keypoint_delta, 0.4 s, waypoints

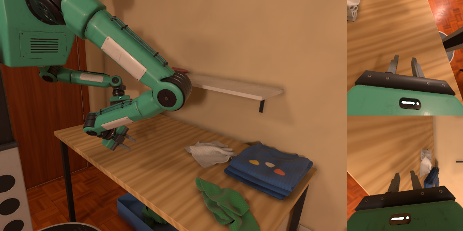R -173 454 938, 56 64 53, 52 -77 38, 30. L -266 431 1235, 26 83 -49, -92 7 -38, 36. Base. Camera 584, 1 32 95, 100 -4 0

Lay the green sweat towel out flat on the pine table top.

R490521492512486513498480517 L511540492479484479482493472 B500500500
